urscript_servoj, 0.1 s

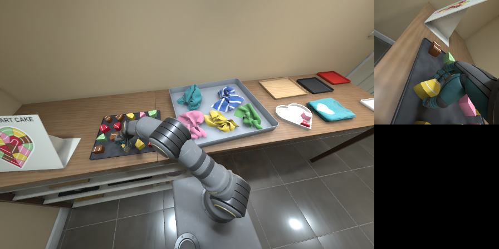R joints -51 44 -7 85 50 22 -61, 420 437 37, 0 0 -100, 41 91 0, 50, tips 12 8 104, 18 70 105, 3 70 105. Torso joints 561. Base. Head -10 52. Camera 14 147 676, 61 -11 -79, -17 -98 0
servoj([-0.8889, 0.7727, -0.1305, 1.4910, 0.8749, 0.3754, -1.0674])
rq_move(98)
set_thumb([0.012, 0.008, 0.104])
set_index([0.018, 0.070, 0.105])
set_middle([0.003, 0.070, 0.105])
set_torso([0.561])
set_base([0.000, 0.000, 0.0000])
set_head([-0.1754, 0.9066])

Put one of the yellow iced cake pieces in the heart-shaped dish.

servoj([-0.8880, 0.7735, -0.1295, 1.4911, 0.8756, 0.3748, -1.0683])
rq_move(113)
set_thumb([0.013, 0.012, 0.104])
set_index([0.018, 0.067, 0.105])
set_middle([0.003, 0.067, 0.105])
